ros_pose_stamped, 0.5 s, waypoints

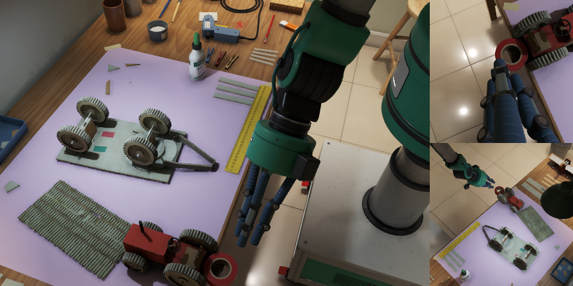R 385 548 869, 11 58 -81, 92 25 30, 21. Camera 326 885 1512, 21 -61 -76, -94 -34 1
pose: {position: {x: 0.3845, y: 0.5478, z: 0.8687}, orientation: {x: -0.544, y: -0.779, z: -0.284, w: 0.127}}
gripper: {position: 0.0208}

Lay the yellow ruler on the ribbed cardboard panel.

pose: {position: {x: 0.3937, y: 0.5108, z: 0.8654}, orientation: {x: -0.539, y: -0.785, z: -0.276, w: 0.128}}
gripper: {position: 0.0288}
